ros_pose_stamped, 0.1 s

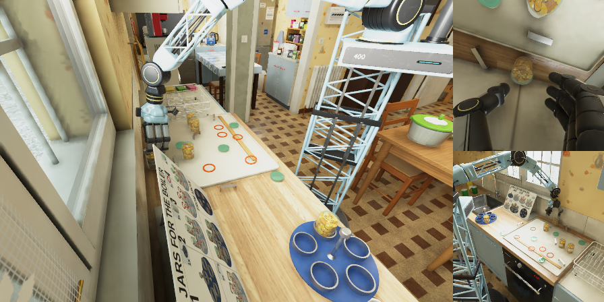R 608 -726 130, 22 -12 -97, 48 88 0, 73, tips 0 -50 176, 30 47 178, 0 47 178, -30 47 178. Camera 1113 -154 589, -75 -34 -57, -43 90 2
pose: {position: {x: 0.6077, y: -0.7257, z: 0.1296}, orientation: {x: 0.243, y: 0.962, z: -0.030, w: 0.121}}
gripper: {position: 0.0734}
thumb: {thumb_x: 0.0000, thumb_y: -0.0495, thumb_z: 0.1760}
index: {index_x: 0.0303, index_y: 0.0473, index_z: 0.1782}
middle: {middle_x: 0.0000, middle_y: 0.0472, middle_z: 0.1783}
ring: {ring_x: -0.0303, ring_y: 0.0474, ring_z: 0.1779}

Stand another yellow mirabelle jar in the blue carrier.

pose: {position: {x: 0.6077, y: -0.7405, z: 0.1187}, orientation: {x: 0.243, y: 0.961, z: -0.033, w: 0.125}}
gripper: {position: 0.0739}
thumb: {thumb_x: 0.0000, thumb_y: -0.0500, thumb_z: 0.1760}
index: {index_x: 0.0303, index_y: 0.0477, index_z: 0.1782}
middle: {middle_x: 0.0000, middle_y: 0.0476, middle_z: 0.1783}
ring: {ring_x: -0.0303, ring_y: 0.0478, ring_z: 0.1780}
